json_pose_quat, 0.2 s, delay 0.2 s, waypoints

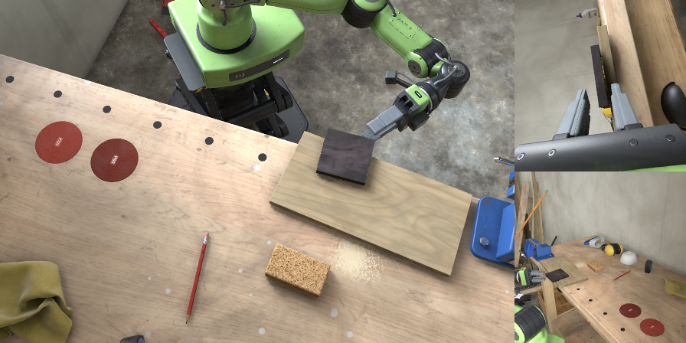R 458 141 28, 15 -99 0, 0 0 -100, 32. Camera 746 -273 923, -33 17 -93, 45 90 0
{"arm": {"position": [0.458, 0.141, 0.028], "rotation": [0.054, -0.052, 0.704, -0.706], "gripper": 0.032}}

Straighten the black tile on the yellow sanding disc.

{"arm": {"position": [0.444, 0.137, 0.032], "rotation": [0.125, -0.124, 0.695, -0.697]}}
